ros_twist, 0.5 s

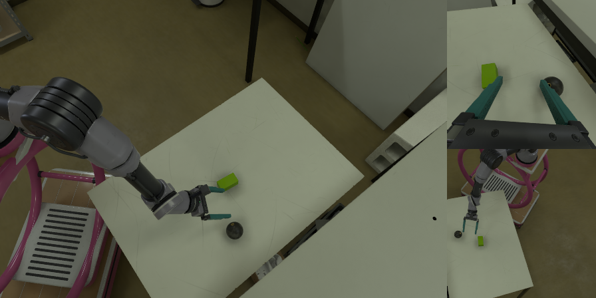R 140 -802 805, 25 -67 -69, -94 -35 0, 80. Camera -139 -837 1828, 43 5 -90, 12 -99 0

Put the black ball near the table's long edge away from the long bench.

twist: {linear: {x: -0.135, y: -0.040, z: 0.003}, angular: {x: -0.02, y: -0.01, z: -0.43}}
gripper: {position: 0.080}
